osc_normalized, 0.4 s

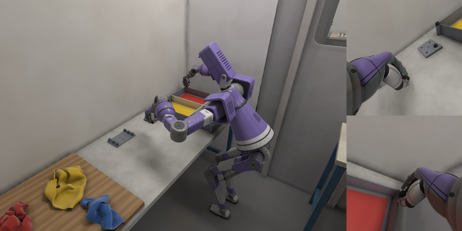R 686 -421 885, 0 0 -100, 96 -29 0, 26, tips 15 26 124, 21 68 125, 4 66 125, -13 66 122. L 503 323 931, -1 0 -100, -100 4 1, 11, tips 15 -34 124, 21 -61 125, 4 -59 126, -13 -54 122. Base. Camera -372 1278 1760, 50 -69 -52, -82 -57 -2

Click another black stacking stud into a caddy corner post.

[0.001, -0.005, -0.003, 0.000, 0.000, 0.000, 0.68, 0.001, 0.020, 0.001, 0.000, -0.030, 0.000, 0.000, -0.038, 0.000, 0.000, -0.046, -0.003, 0.000, 0.000, 0.000, 0.000, 0.000, 0.000, 1.00, 0.000, 0.000, 0.000, 0.000, 0.000, 0.000, 0.000, 0.000, 0.000, 0.000, 0.000, 0.000, 0.000, 0.000, 0.000]
